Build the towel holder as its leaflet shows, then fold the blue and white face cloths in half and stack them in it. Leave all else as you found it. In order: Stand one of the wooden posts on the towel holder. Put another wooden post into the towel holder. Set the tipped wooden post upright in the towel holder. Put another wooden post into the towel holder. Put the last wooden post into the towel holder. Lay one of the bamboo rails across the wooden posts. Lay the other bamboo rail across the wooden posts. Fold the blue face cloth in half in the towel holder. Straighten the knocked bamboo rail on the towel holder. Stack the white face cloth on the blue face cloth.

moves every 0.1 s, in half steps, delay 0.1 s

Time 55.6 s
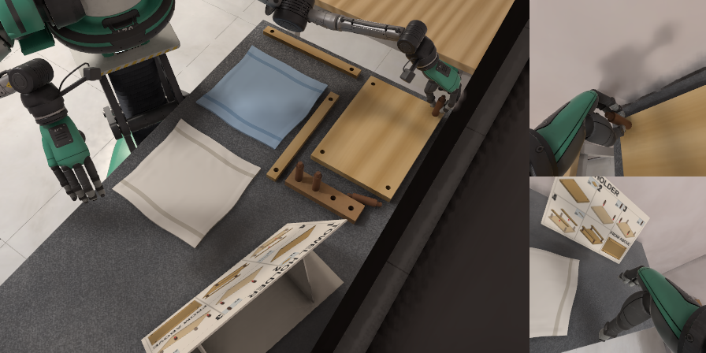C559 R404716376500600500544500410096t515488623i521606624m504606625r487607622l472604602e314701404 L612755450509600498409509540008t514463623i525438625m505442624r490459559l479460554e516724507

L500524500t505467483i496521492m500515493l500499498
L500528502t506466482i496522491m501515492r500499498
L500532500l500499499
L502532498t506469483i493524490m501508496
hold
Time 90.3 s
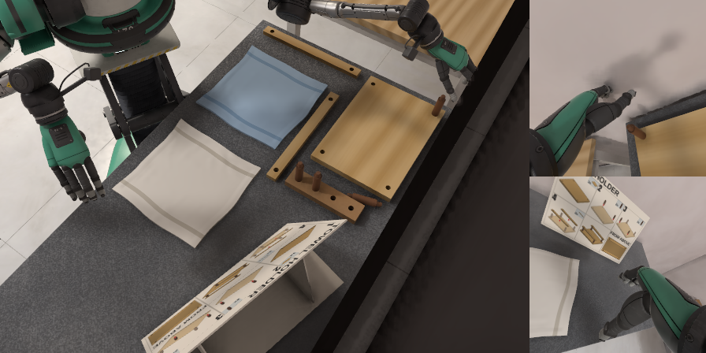C559 R404716376500600500544500410096t515488623i521606624m504606625r487607622l472604602e314701404 L611738450515599494409516539027t567407582i526367607m506364617r483378615l462410605e518722511

Lt497501501i497504504m499497497r500490491l499487491
Lt498515510i493531519m498536510r501519512l501507505
Lt488528513i490564522m500580492r504566515l507539513
Lt476540508i494576514m501586465r507595484l515571494
Lt468543496i499559501m502557451r506576451l516568467
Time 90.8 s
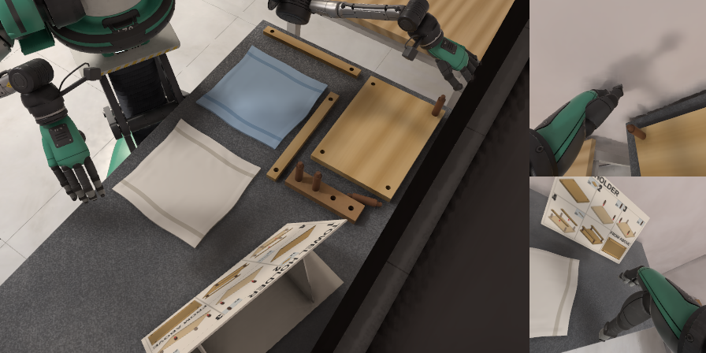C559 R405716376500600500544500410096t515488623i521606624m504606625r487607622l472604602e314701404 L612737450516599494409517539000t552417588i517407627m504421622r485403620l464406603e518721510

Lt475529494i501529496r504536450l506541460
Lt486517494m501503488
Lt495506498i500503499m500501494r500500493l504500492
Lt498503497m500500496r500500498l502499495
L500502500t497503498i500502499
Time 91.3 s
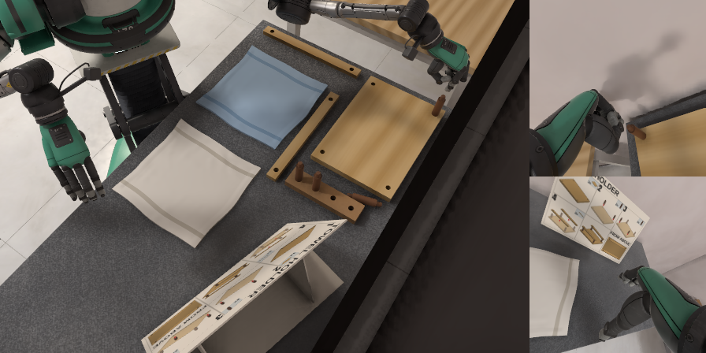C559 R404716376500600500544500410096t515488623i521606624m504606625r487607622l472604602e314701404 L612737450516599494409517539000t524454582i517451625m506456576r490460567l477462563e518721510

L500506500i500502500
L500510498i500501500
L500510498i500500501
L500510500
L500510500
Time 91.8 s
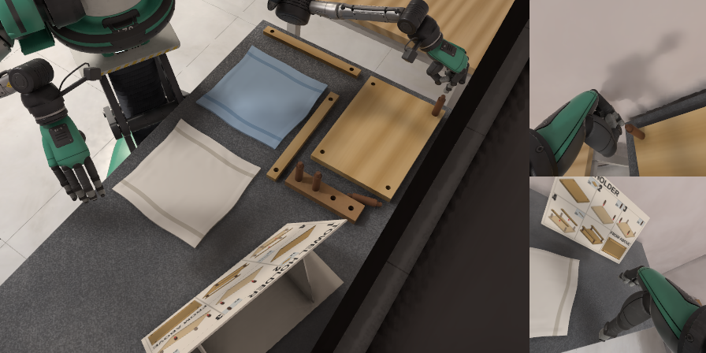C559 R404716376500600500544500410096t515488623i521606624m504606625r487607622l472604602e314701404 L612739449516599494409517539000t521456580i517452624m506456574r490460566l478461560e518722510

L500508500
L500506500
L500506500
L500506500
L498506500
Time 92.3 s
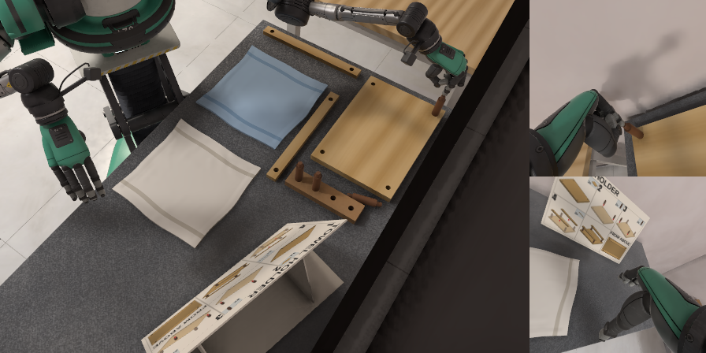C559 R404716376500600500544500410096t515488623i521606624m504606625r487607622l472604602e314701404 L612741449516599494409517539000t521456580i517453624m506456574r490460566l478461560e517723510

L498504500
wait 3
L500504500
L500508500i499498501
L500514502
L500518502
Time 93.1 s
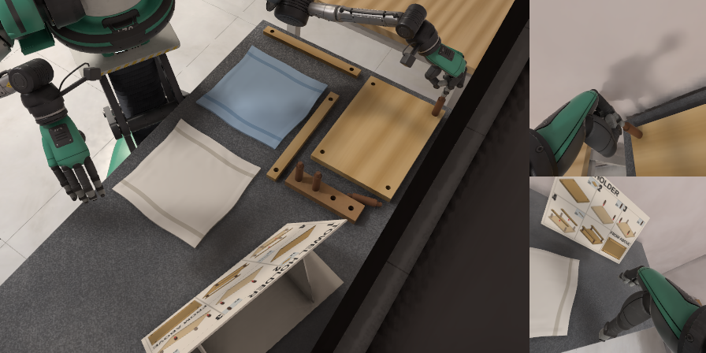C559 R404716376500600500544500410096t515488623i521606624m504606625r487607622l472604602e314701404 L612742449516598493410518539000t521456580i517453624m506456574r490460566l478461560e517723511

L500524500
L502530500
L502534500i500499500
L502538500i500499500
L502542498i500498501
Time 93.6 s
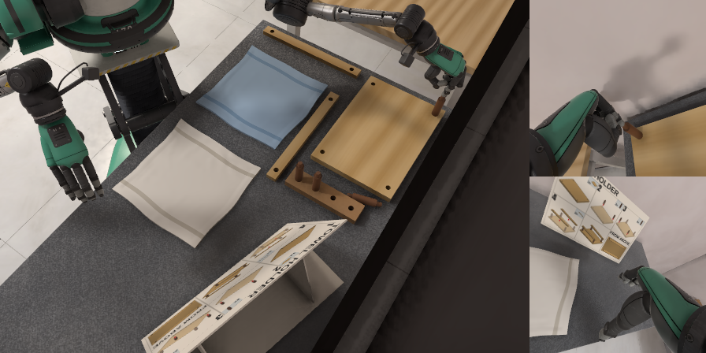C559 R404716376500600500544500410096t515488623i521606624m504606625r487607622l472604602e314701404 L612742449518598492410519539000t521456580i517453624m506456574r490460566l478461560e517724511

L502546498i499496502
hold
Li499497501
Li499497501
hold
L502546500i499496501
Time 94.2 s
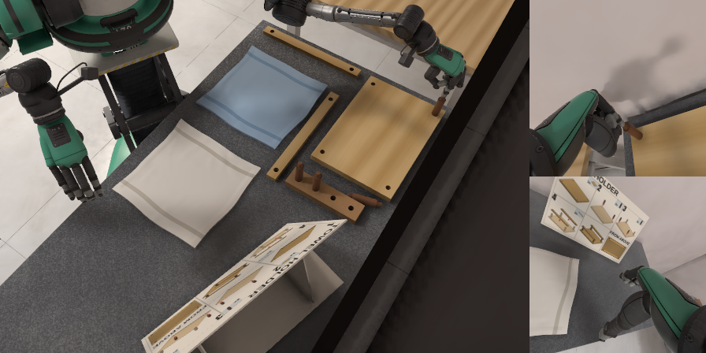C559 R403716376501600500544500410096t515488623i521606624m504606625r487607622l472604602e314701404 L612742449518598492410520538000t521456580i517454624m506456574r490460566l478461560e517724511

L502550500
L502554500
L502558498i499497501
L502562498t500499500
L504568498
L504574498i499496501
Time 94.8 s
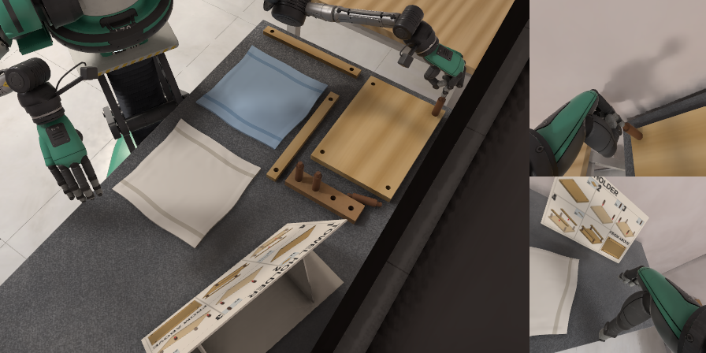C559 R403716377501600500544499410096t515488623i521606624m504606625r487607622l472604602e314701404 L612742449519598491410521538000t521456580i518454624m506456574r490460566l478461560e517724511

L504578498
L502582498
hold
hold
L514514497500500502500i499495502
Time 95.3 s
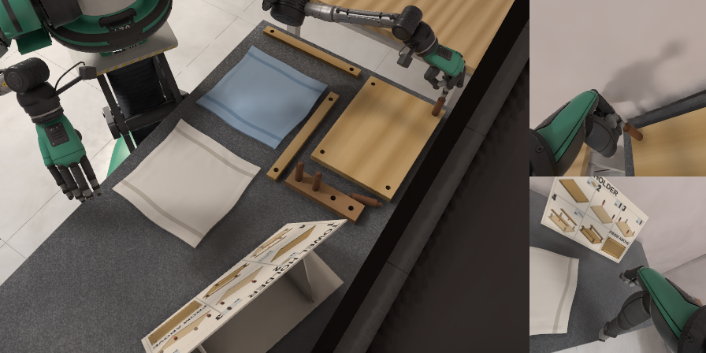C559 R403716377501600500544499410096t515488623i521606624m504606625r487607622l472604602e314701404 L612742449520597490410523538000t521456580i518455623m506456574r490460566l478461560e516724511

Li499494502
R512500497 Li499493502
Li499492502
L496512500
L498512500i498491502
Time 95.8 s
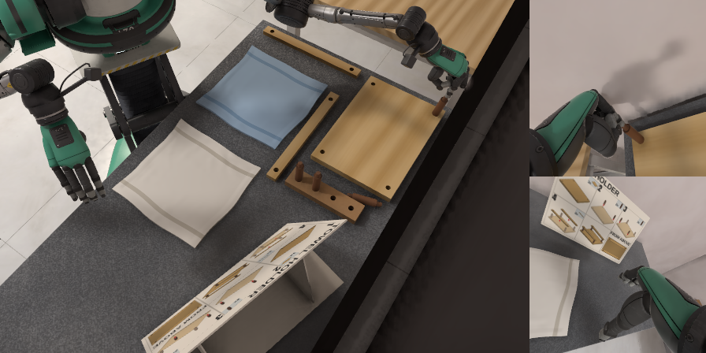C559 R404716376500600500544500410096t515488623i521606624m504606625r487607622l472604602e314701404 L614743449520597489410522538000t521456580i517452624m506456574r490460566l478461560e517724511

L498510500
L496508502
L492506503
L490502503
L492498503
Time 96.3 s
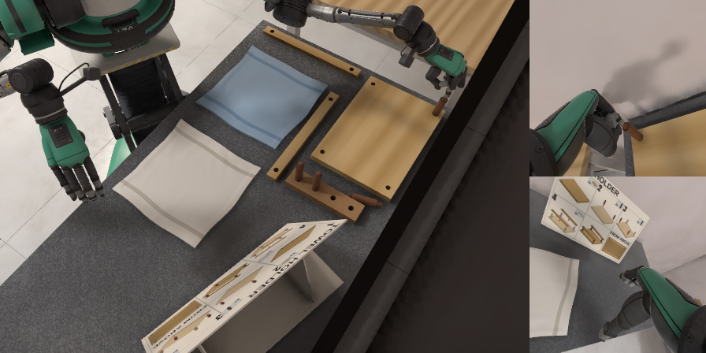C559 R404716376500600500544500410096t515488623i521606624m504606625r487607622l472604602e314701404 L612742449520598490410522538000t521456580i517450625m506456574r490460566l478461560e516725512

L496494502i499495501
L498488500i499496501
L496482500i499500500
L496478498i500502499
L492480497500502500500i501503499
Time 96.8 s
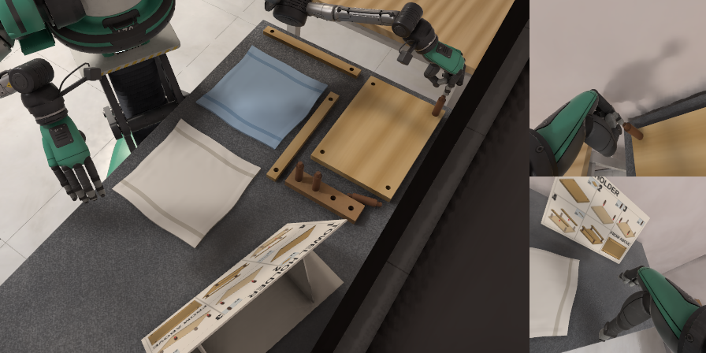C559 R404716376500600500544500410096t515488623i521606624m504606625r487607622l472604602e314701404 L611740450519598490410522538000t521456580i517449626m506456574r490460566l478461560e516724513

L485486493502508502500
L477494490504514504500i500502500
L469494486506518504500
L461494483506522506500i500501500
L454492477507526508500
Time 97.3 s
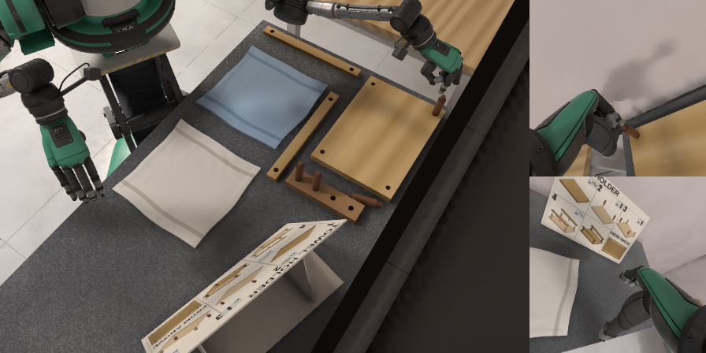C559 R404716376500600500544500410096t515488623i521606624m504606625r487607622l472604602e314701404 L606737447516598491414519548000t521456580i517453624m506456574r490460566l478461560e517724514

L452490475507528508500
L450490473509530507500
L450490475509530507500
L450490475507530508500
L452490475507530508500
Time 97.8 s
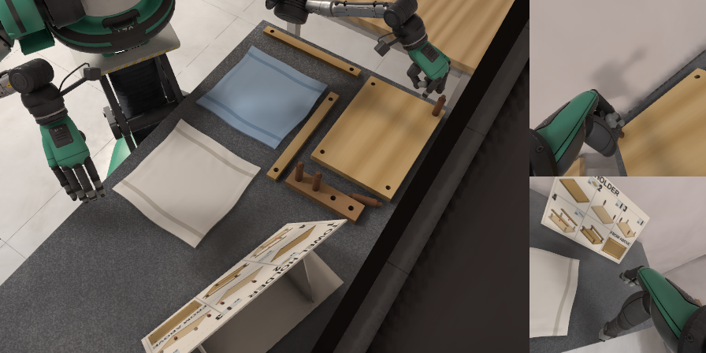C559 R404716376500600500544500410096t515488623i521606624m504606625r487607622l472604602e314701404 L593734440509600495428510569000t521456580i517452624m506456574r490460566l478461560e517723513

L454490477507528508500
L458490479507526508500
L463492483507522508500
L469492486504518506500
L477496488504514504500
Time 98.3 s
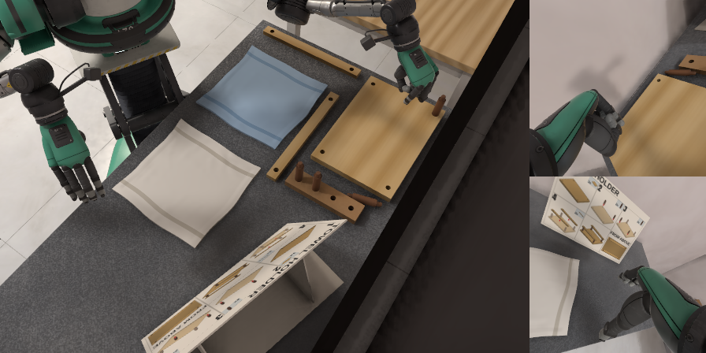C559 R404716376500600500544500410096t515488623i521606624m504606625r487607622l472604602e314701404 L582732435502600500446501584000t521456580i517452624m506456574r490460566l478461560e518722510

L485496491502510502500
hold
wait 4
L500500502
hold
L500500502
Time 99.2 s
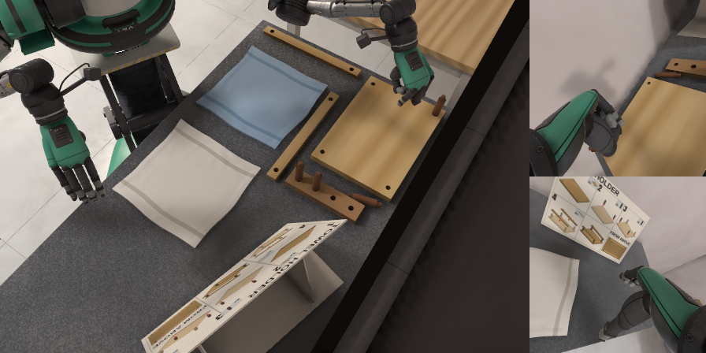C559 R404716376500600500544500410096t515488623i521606624m504606625r487607622l472604602e314701404 L579732434501600501451500587000t521456580i517452624m506456574r490460566l478461560e518721509

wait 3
Lt500500505i499494502
Lt499505524i498477504
Lt496527542i497457503
Lt495551537i499454499l501500500
Lt496549520i500460495
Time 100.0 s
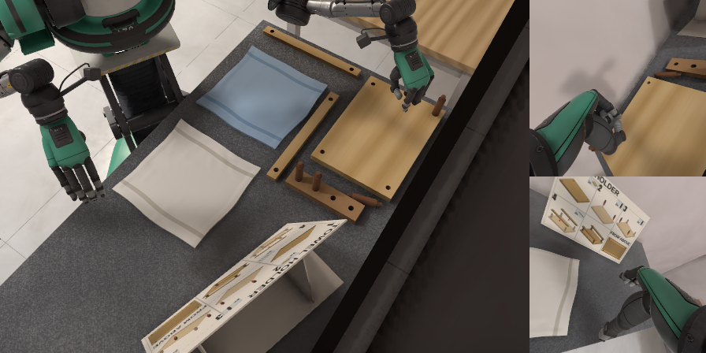C559 R404716376500600500544500410096t515488623i521606624m504606625r487607622l472604602e314701404 L579732434501600501451500587026t517478621i515417629m506456574r490460566l478461560e518721510

Lt498533503
Lt499514498
hold
hold
L495502490502504500500t500499500i499502500
L490504479504510498500t500493501i499507501
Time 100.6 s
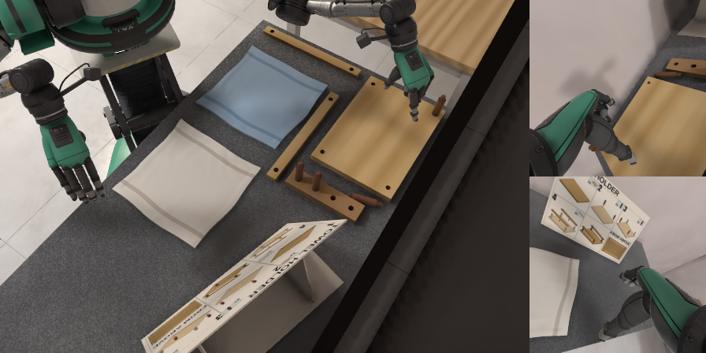C559 R404716376500600500544500410096t515488623i521606624m504606625r487607622l472604602e314701404 L579732434501600501451500587070t515512623i515397625m506456574r490460566l479461560e518721509

L484506469506514494500t500488501i500512500
L481506461505518492500t500485501
L476510450507524489500t500488500
L474510442507526489500t500488500i500505499
L472510438509528489500t500488500i500511500
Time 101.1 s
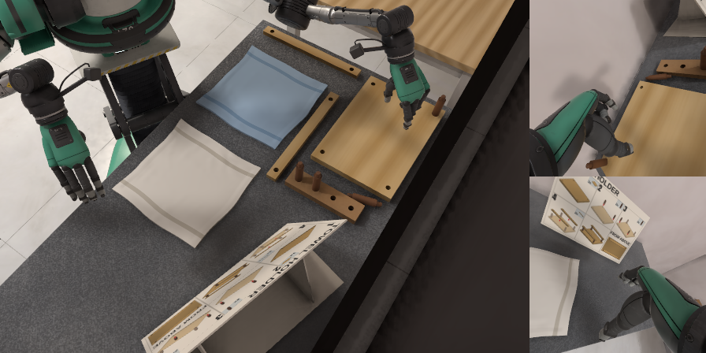C559 R404716376500600500544500410096t515488623i521606624m504606625r487607622l472604602e314701404 L575734424508599506466497594046t515495624i515410625m506456574r490460566l479461560e518720502

L472510438509528489500t500488500i500514500
L472512438509528487500t500490500i500513500
L472514440507528487500t500491500i500512500
L470514440507528487500t500492500i500504500
L470514440509528489500t500498500i500504500
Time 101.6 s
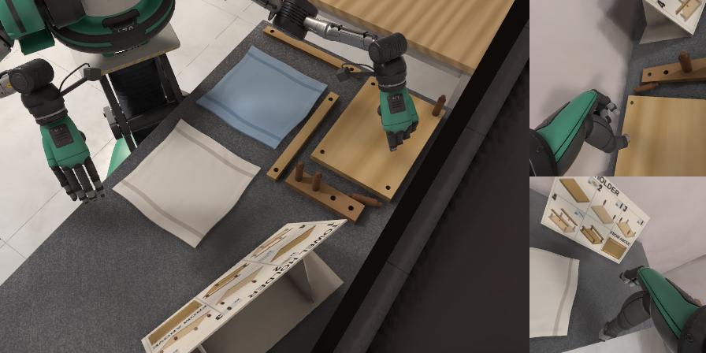C559 R404716376500600500544500410096t515488623i521606624m504606625r487607622l472604602e314701404 L568737408520597511490491599022t515479625i515429625m506456574r490460566l479461560e515717490

L470514438509528489500t500497500i500503500
L472516440509528487500i500502500
L478528441507526487500t500493499i500506499m500500498r500500498l500499498
L486538441507526489500t500499500i499500500m501500500r501500500l500500499
L490544445507524491500t500495499i500504499m500500499r500500499
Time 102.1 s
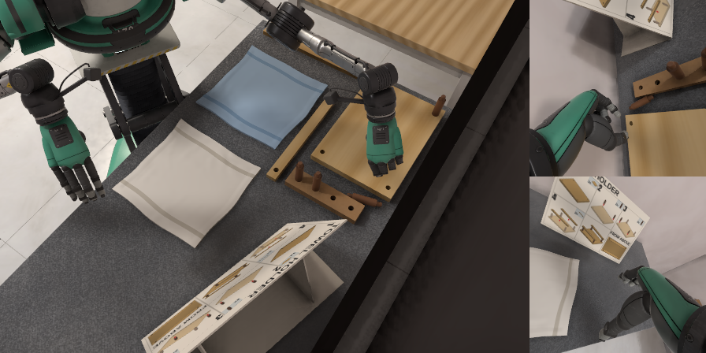C559 R404716376500600500544500410096t515488623i521606624m504606625r487607622l472604602e314701404 L562743392533594513513482598014t515473624i516433625m506456573r490460565l478461559e511713476

L493544452505520492500t500501500i500499500m500500501r500500501l501500501
L496544468504512494500
L499540484502508496500
L500532494
L498522500
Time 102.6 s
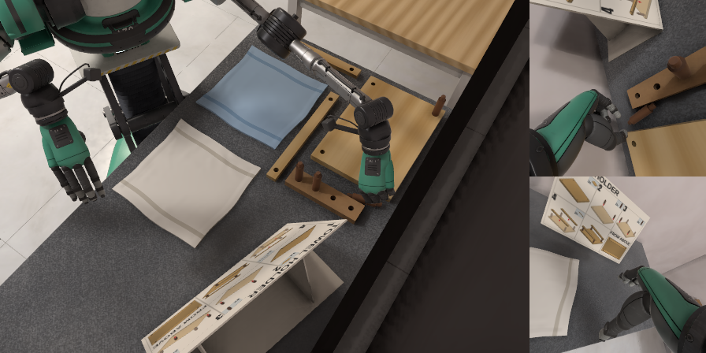C559 R404716376500600500544500410096t515488623i521606624m504606625r487607622l472604602e314701404 L561754383539591513525476594014t515473624i516432625m506457574r490460566l479461560e506709468

L498512500
hold
hold
hold
hold
L500504502496502500500
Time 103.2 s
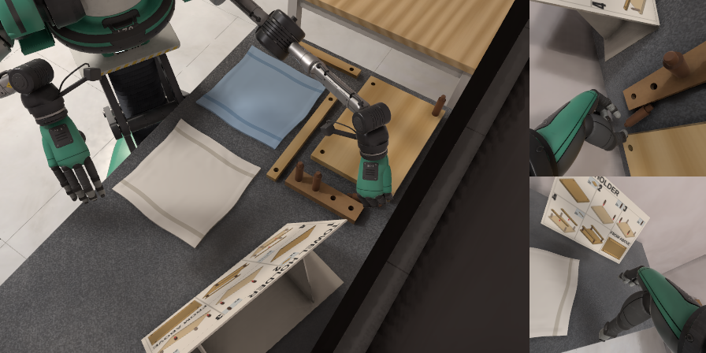C559 R404716376500600500544500410096t515488623i521606624m504606625r487607622l472604602e314701404 L561756382539591512525477594014t515473624i516432625m506457574r490460566l479461560e506710468

L498510502490502501500
L498516502488504501500
L498518500488504501500
L498516500
L498516500
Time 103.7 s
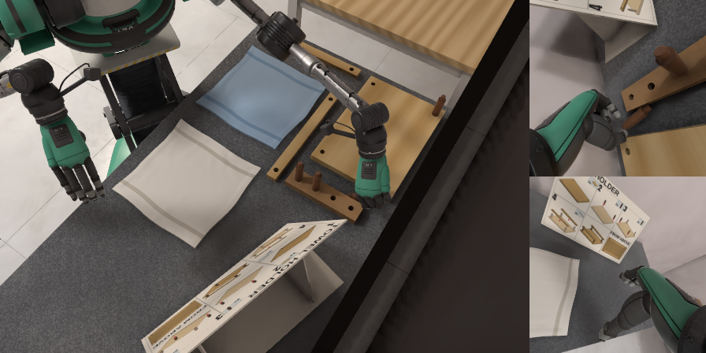C559 R404716376500600500544500410096t515488623i521606624m504606625r487607622l472604602e314701404 L561759382539592504527485595014t515474624i516432625m506457574r490460566l479461560e507716473

L500514500
L500514500
L498512500
L498510500
L498508500
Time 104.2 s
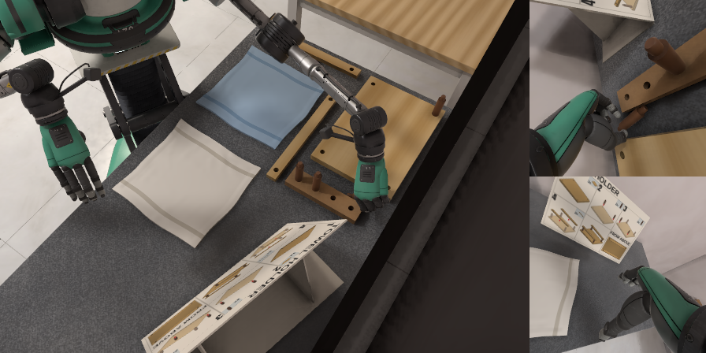C559 R404716376500600500544500410096t515488623i521606624m504606625r487607622l472604602e314701404 L560763382539592504527485595014t515474624i516432625m506457574r490460566l479461560e506717472

L500506500
L500504500
L500502502
hold
hold
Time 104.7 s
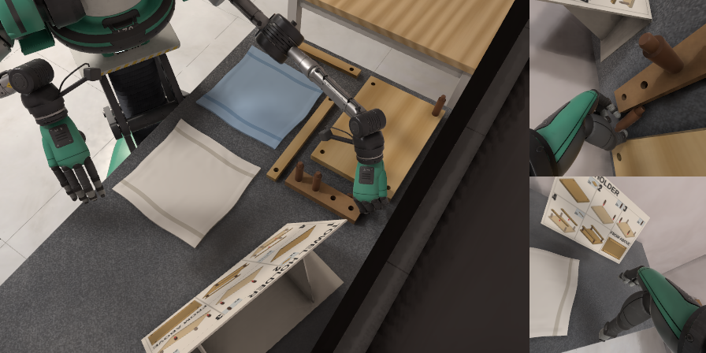C559 R404716376500600500544500410096t515488623i521606624m504606625r487607622l472604602e314701404 L560764382539592504527485595014t515474624i516432625m506457574r490460566l479461560e506717473

hold
L500502500
L500504498
L500504498
L500502500
L500504500i499500501
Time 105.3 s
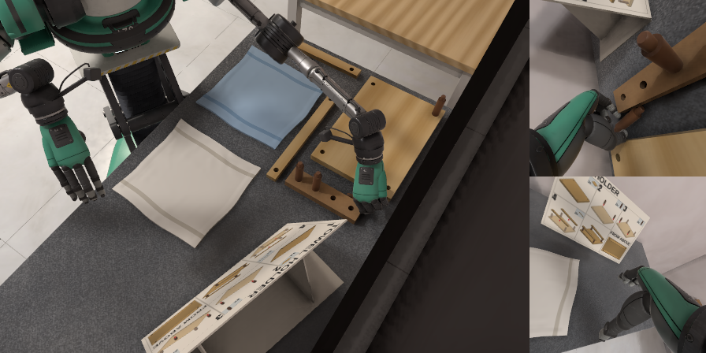C559 R404716376500600500544500410096t515488623i521606624m504606625r487607622l472604602e314701404 L560765382539592503527485595014t515474624i516433625m506457574r490460566l479461560e506717472

hold
Li499499501
hold
hold
Lt500496500i500503500
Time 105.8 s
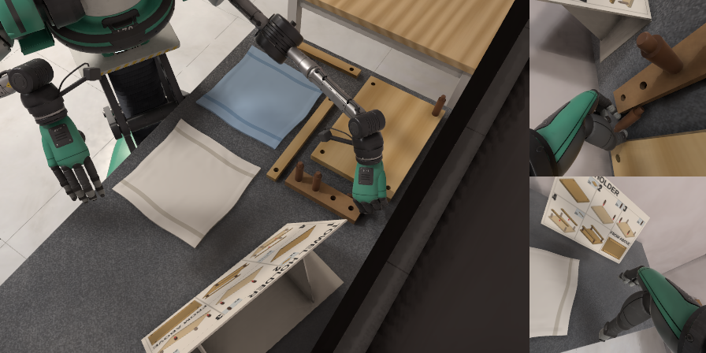C559 R404716376500600500544500410096t515488623i521606624m504606625r487607622l472604602e314701404 L560765382539592503527485595013t515474624i515434625m506457574r490460566l479461560e506717472

hold
L502502502t500496500
Lt501497499i501504499
Lt501493499i502509498m500500498r500500498l500500498
Lt501490497i502512496m500500497r500500497
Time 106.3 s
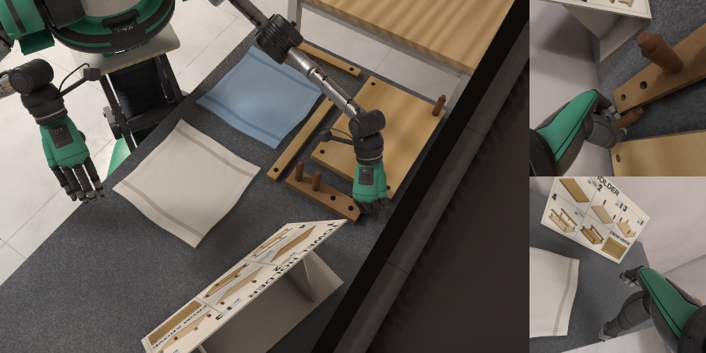C559 R404716376500600500544500410096t515488623i521606624m504606625r487607622l472604602e314701404 L560765382539592503527485595007t515469624i516437625m506457574r490460566l479461559e506717472

Li501511497m500500497l501500497
Lt500491497m500500497r500500497l501500497
Lt500494499i501506499m500500497r500500497
Lt500495499i501505499m500500497l500500498
Lt500496499i500504499m500500497r500500497l500500498
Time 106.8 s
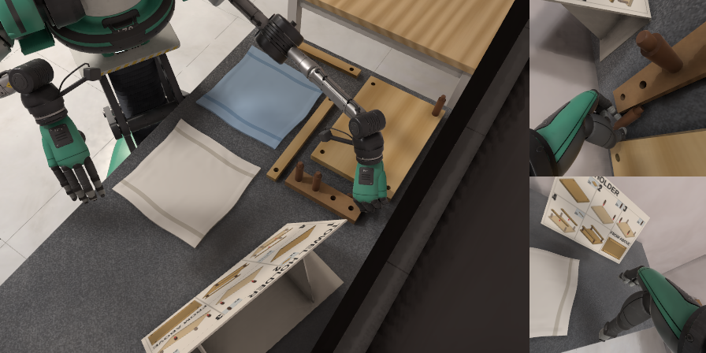C559 R404716376500600500544500410096t515488623i521606624m504606625r487607622l472604602e314701404 L560765382539592503527485595006t515469624i516438625m507456569r490460561l479461555e506717472

Lt501495499i501505499m500500497r500499498l500499498
Lt501493498i501507498m500500497r500499498
L500498500t501494498i501505498r500499498l500499498
L500494502t501493498i501506498m500499498
L502490502t500494499m500499498r499499498
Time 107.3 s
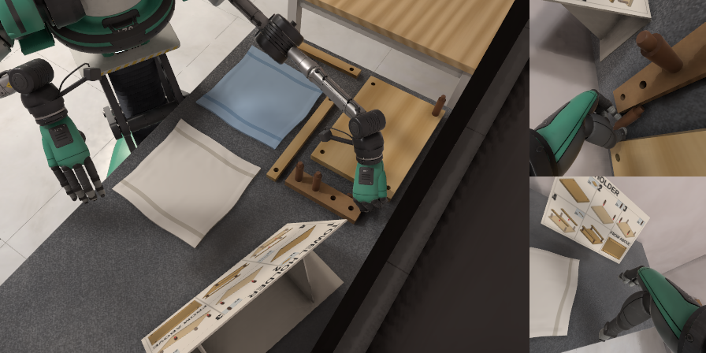C559 R404716376500600500544500410096t515488623i521606624m504606625r487607622l472604602e314701404 L560765382539592504527485595006t516469624i516438625m507456565r490459558l479459552e506717472

L502486502t500497499i500503499m500499500r499499499
L500482500m500500501r500499501l500500501
L498480500t500496499m500501502
L498478500m500501502
L500476502
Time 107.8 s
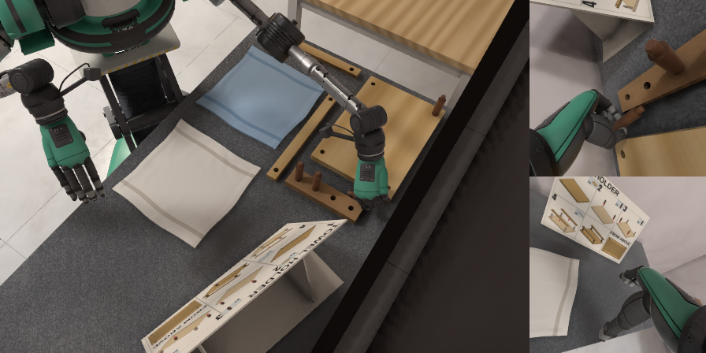C559 R404716376500600500544500410096t515488623i521606624m504606625r487607622l472604602e314701404 L560761382539592503527485595007t516469624i515438625m507456566r490458558l478459553e506717473

L500474502
L500476502
L500480500
L500484498500500502500
L500488498
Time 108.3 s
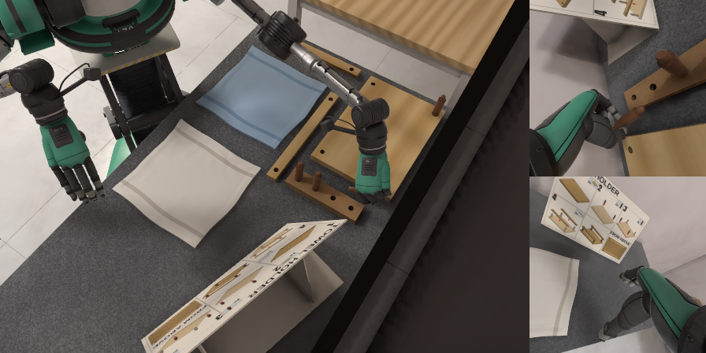C559 R404716376500600500544500410096t515488623i521606624m504606625r487607622l472604602e314701404 L561755383539592504527485595007t516469624i515437625m507456566r490458559l478459553e507715473

L500492498
L500496500
hold
hold
L501496510498494500500
L501494518498488500500
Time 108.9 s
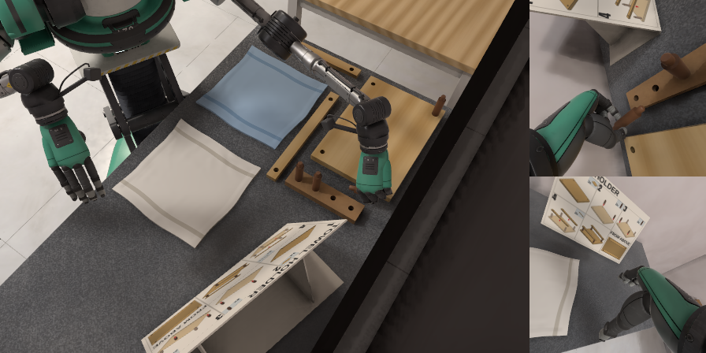C559 R404716376500600500544500410096t515488623i521606624m504606625r487607622l472604602e314701404 L561754382538592503527485595007t516469624i515437625m507456566r490458559l478459553e508715473

L504492528498484500500
L508492535496478500500
L513496541496474500500
L519500547496470502500
L522500551494468502500t500495499i501506499
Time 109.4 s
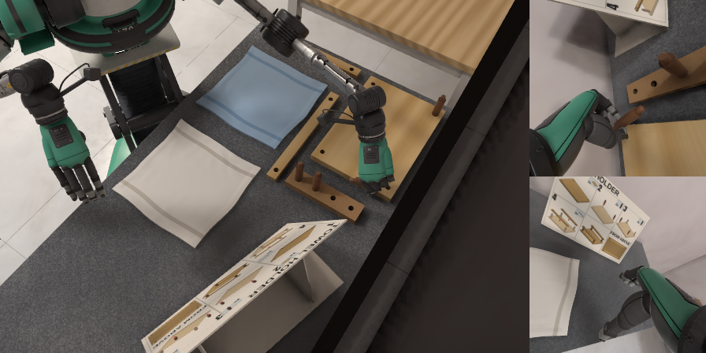C559 R404716376500600500544500410096t515488623i521606624m504606625r487607622l472604602e314701404 L562753391537592508509488599007t516469624i515437625m507456566r490458559l478459553e510722483

L522502555494468502500t500494498i501507498m500499499
L520502555496468502500t500493498i501508498m500499498r499500498l500499499
L522500553496468502500t500491498i501509498r499499498
L522500553496468500500t500490497i501510497m500499498l500499498
L520502553494468500500r500499499
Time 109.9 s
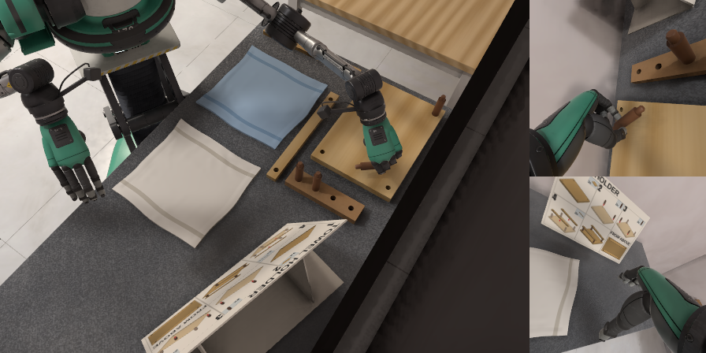C559 R404716376500600500544500410096t515488623i521606624m504606625r487607622l472604602e314701404 L568753405532594513480493598006t515468624i515438625m507455564r490457557l478458552e512727496

L520502553494468502500t500492498i501509498
L522500553496468502500t500493498i501507498r500500499
L522500553496468502500t500494498i501506498
L520502551496468502500t500498499i500503499m500501501r500500501l501500501
L520502551496470502500m500501502r500501502l501501502
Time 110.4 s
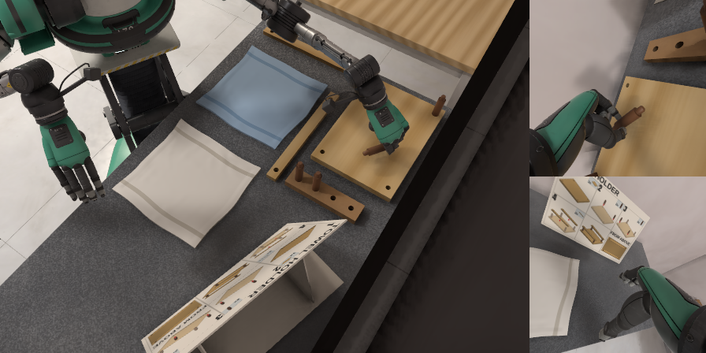C559 R404716376500600500544500410096t515488623i521606624m504606625r487607622l472604602e314701404 L573753419527595517453498588007t515468624i515438625m507455563r490457556l478458551e512730505

L519502547496472500500t500497499m500501503r500501503e502500532
L517510537498478500500t501496499l500501502
L512518527498484500500
L505522514
L502518506
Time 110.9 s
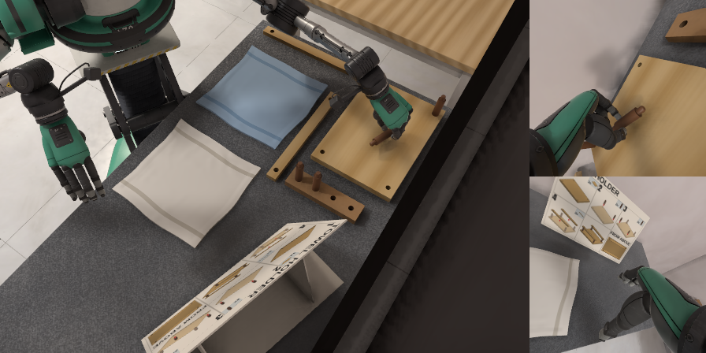C559 R404716376500600500544500410096t515488623i521606624m504606625r487607622l472604602e314701404 L577756429522596519436500577007t515469623i515438625m507456566r490458559l478459554e512731511

L500512500
L500508500
L500504500
L500502500
hold
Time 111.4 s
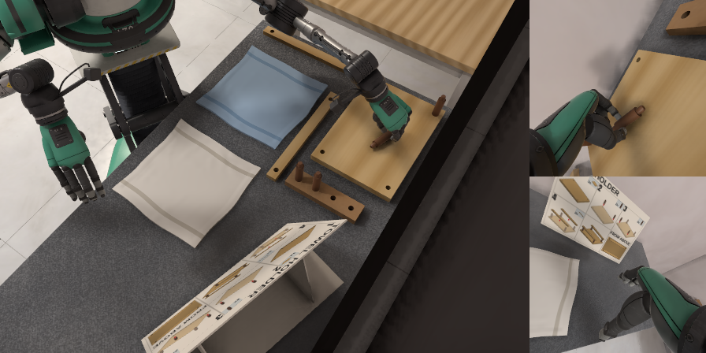C559 R404716376500600500544500410096t515488623i521606624m504606625r487607622l472604602e314701404 L577759429522596519436500577007t515469623i515438625m507456566r490458559l478459554e512731511

hold
L500500500
L500502498
hold
L500500500
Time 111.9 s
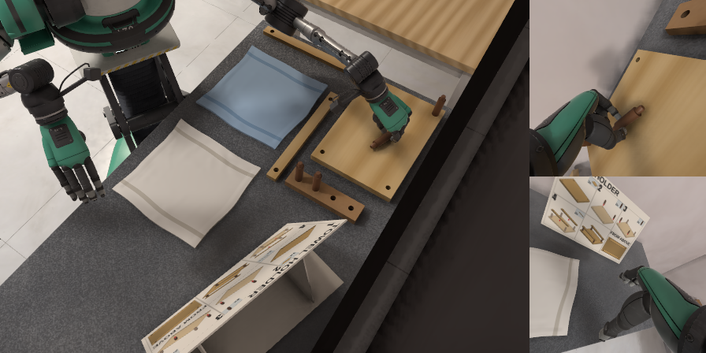C559 R404716376500600500544500410096t515488623i521606624m504606625r487607622l472604602e314701404 L577759429522596519436500577007t515469623i515438625m507456566r490458559l478459554e512731511

hold
hold
Lt500498500i500502500
Lt500501500i500501500
Li500499500
Lt500502500i500498500
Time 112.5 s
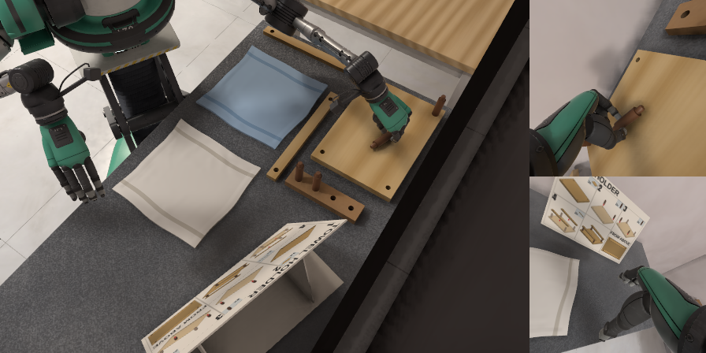C559 R404716376500600500544500410096t515488623i521606624m504606625r487607622l472604602e314701404 L577759429522596519436500577008t515470624i515437625m507456566r490458559l478459554e512731511

Lt500502500i500497500
Lt500503500i500497500
Lt500503500i500496500m500500502r500500502l500500502
Lt500503501i500496500m500502504r500502503l501501504
Lm500501504r500502504
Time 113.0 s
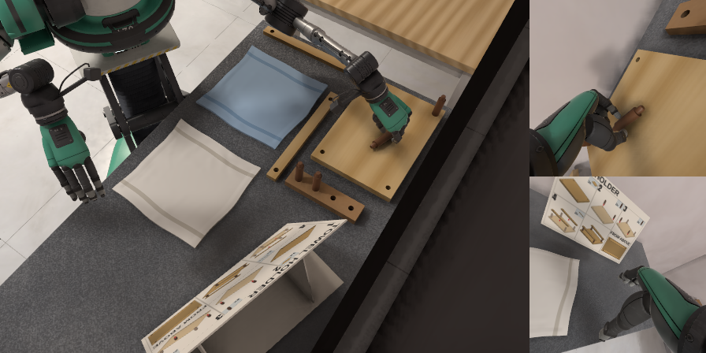C559 R404716376500600500544500410096t515488623i521606624m504606625r487607622l472604602e314701404 L577759429522596519436500577014t515474624i515432625m507456568r490459561l478460555e512731511

Lt500502501m500501504r500501504l501501503
Lt500501500m499499504r500500502l500500502
Lm499500502r500500502
L498498500502500498500m500500502r500500502l500500501
L496498498504500494500m500500501
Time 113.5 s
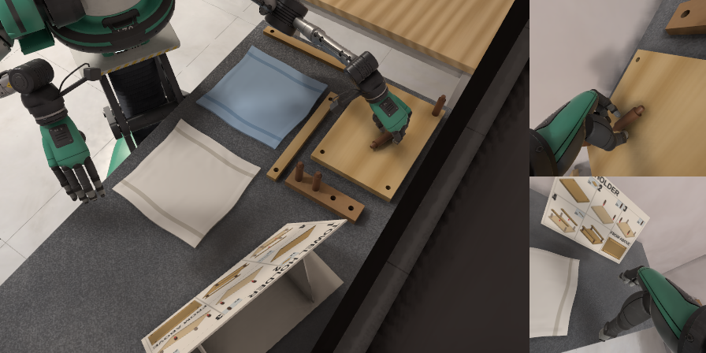C559 R404716376500600500544500410096t515488623i521606624m504606625r487607622l472604602e314701404 L577759429523595519436500577017t515475624i515430626m506457573r490460565l478461559e512731511

L494498496507502489500
L494498494513502483500m500499501
L492498495517504479500
L490500495518504477500
L490500495518506475500
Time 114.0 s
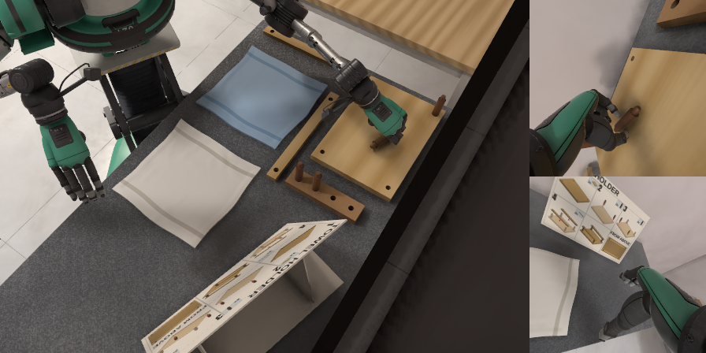C559 R404716376500600500544500410096t515488623i521606624m504606625r487607622l472604602e314701404 L576759428537588529438500579017t515475624i515430626m506456574r490460566l478461559e511732510

L489502493518506475500
L489504493518504475500
L490506495518504477500
L492508497517504479500
L494506496515504481500
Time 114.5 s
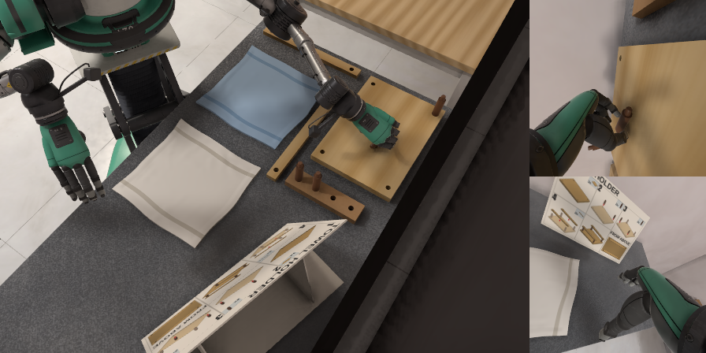C559 R404716376500600500544500410096t515488623i521606624m504606625r487607622l472604602e314701404 L574759427556572541442500581017t515475624i515430626m506456574r490460566l478461559e511732509

L494504496511504485500
L494502498507502489500
L496502498504502494500
hold
hold
